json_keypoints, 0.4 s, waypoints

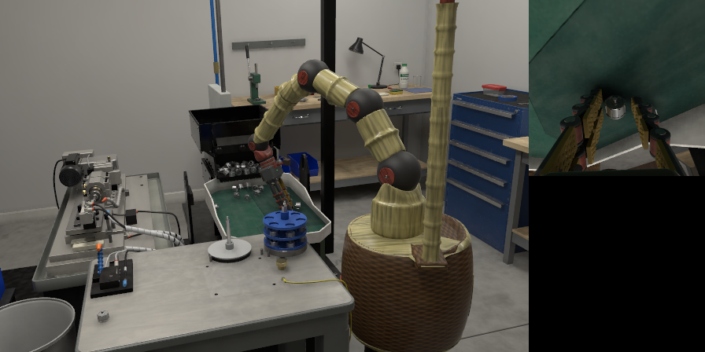R 393 -419 -27, -40 13 -90, -30 -95 -1, 38. Base. Camera 275 1406 690, 11 -95 -31, -99 -10 -4
{"arm": {"points": [441.9, -435.3, 81.5, 402.1, -391.7, -26.9, 384.6, -447.0, -27.2]}, "base": [0.0, 0.0, 0.000]}

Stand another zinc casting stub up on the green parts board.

{"arm": {"points": [441.3, -434.9, 80.8, 395.9, -409.5, -27.8, 389.9, -428.7, -27.9]}, "base": [0.1, 0.2, 0.000]}
